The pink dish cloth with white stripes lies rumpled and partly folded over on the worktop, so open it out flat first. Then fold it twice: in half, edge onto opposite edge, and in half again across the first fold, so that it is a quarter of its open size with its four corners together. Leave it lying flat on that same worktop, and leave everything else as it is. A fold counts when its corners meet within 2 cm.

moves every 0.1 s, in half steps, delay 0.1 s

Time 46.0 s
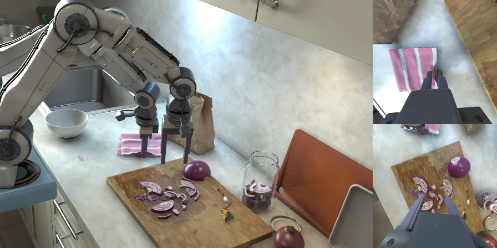C527 R507667514498599514599500514051e447566489 L481697571497597526513526404014e425591555

L500500500500500500486
hold
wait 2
L500498500
L499490501500502500500
L497480505
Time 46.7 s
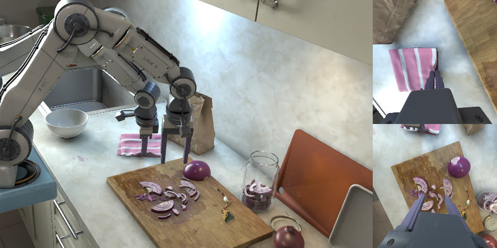C527 R507667514498599514599500514051e447566489 L481697571496596526513526404003e425591555

L493474507500504500500
L490474506500506500500
L490488504500508500500
L491504502500510500500
L494518500
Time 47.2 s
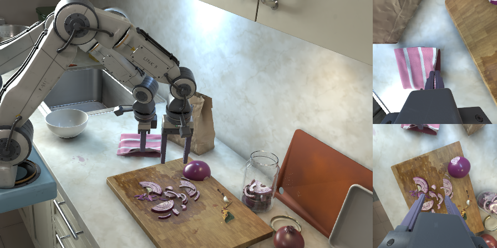C527 R507667514498599514599500514051e447566489 L480693572498597526510526404003e423587556

L496522498500506500500
L497518497
hold
hold
hold
